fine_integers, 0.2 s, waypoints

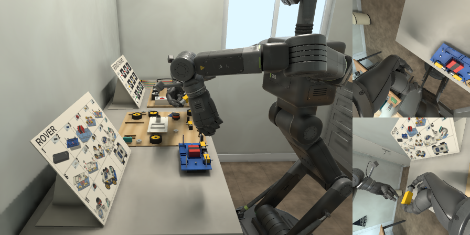R 501 65 245, -32 95 -4, 82 25 -50, 38, tips 15 11 124, 15 83 125, 6 45 62, -10 42 56, -22 42 51. L 457 246 212, -61 -48 -63, -12 -73 67, 19, tips 15 -23 124, 15 -71 125, 7 -43 74, -10 -40 66, -21 -39 60. Base. Camera 721 980 551, -19 -91 -38, -98 20 0
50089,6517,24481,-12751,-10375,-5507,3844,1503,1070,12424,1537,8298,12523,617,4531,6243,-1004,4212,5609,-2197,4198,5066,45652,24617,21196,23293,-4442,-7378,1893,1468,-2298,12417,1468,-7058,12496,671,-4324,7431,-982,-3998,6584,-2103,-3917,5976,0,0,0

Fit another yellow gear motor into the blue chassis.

50037,7075,25020,-12284,-10212,-5493,2302,1560,2043,12350,1600,7345,12457,619,4494,6281,-1052,4160,5685,-2160,4200,5051,46051,22246,22038,21497,-693,-6662,1864,1483,-2295,12415,1456,-7067,12493,659,-4336,7365,-984,-4000,6598,-2074,-3920,5977,16,-14,-4
